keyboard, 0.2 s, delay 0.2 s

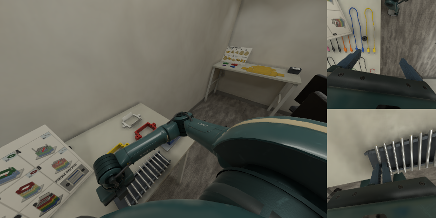R -160 528 141, -1 100 -1, 70 2 71, 7. L -431 355 -274, 0 100 0, 58 0 -81, 110. Base. Head -36 37. Camera 582, 0 61 80, 100 0 0

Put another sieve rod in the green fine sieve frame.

R> d7 r22 w33 k1 e7 j1 x7
